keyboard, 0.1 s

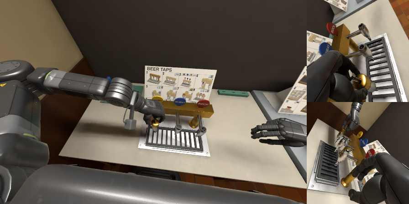R 412 404 129, -36 91 18, -82 -40 41, 26, tips 15 26 124, 24 67 126, 7 68 126, -10 40 66, -21 39 60. L 6 422 206, 2 100 -6, -97 0 -23, 18, tips 15 -24 124, 14 -70 126, 7 -44 69, -10 -41 62, -21 -40 56. Base. Head 7 52. Camera 625, 0 80 60, 100 0 0

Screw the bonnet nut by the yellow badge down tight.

L> x15 thumb -2 -1 0 index 3 1 0
